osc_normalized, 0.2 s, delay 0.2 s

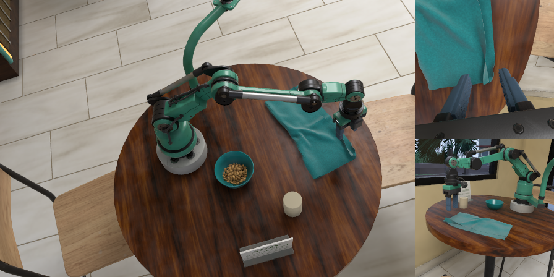R 402 227 827, 0 0 -100, 50 87 0, 36. Camera 560 -387 1866, -39 35 -85, 84 52 -17

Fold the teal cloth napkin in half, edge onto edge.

[0.042, -0.045, -0.153, -0.018, 0.004, 0.000, 0.48]
